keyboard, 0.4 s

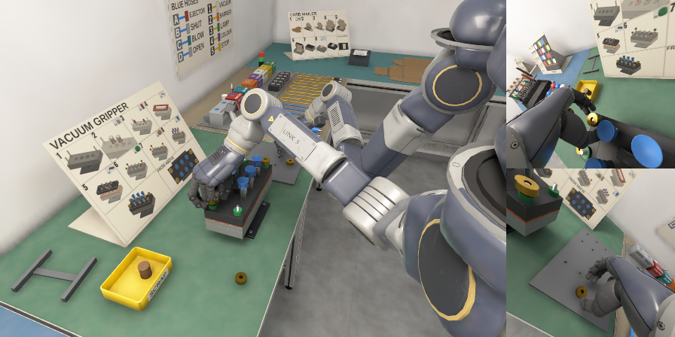R 126 557 885, 0 100 0, -95 0 30, 37, tips 15 21 124, 24 73 125, 6 72 125, -10 41 66, -21 39 59. L -91 475 559, -1 100 0, 89 1 45, 36, tips 14 -21 124, 24 -72 126, 6 -72 125, -10 -40 66, -21 -39 60. Base. Camera 1411, 0 57 82, 100 0 0

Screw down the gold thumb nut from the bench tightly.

R> x1 L> x10 thumb 1 -6 0 index 0 7 -1 middle 0 5 0
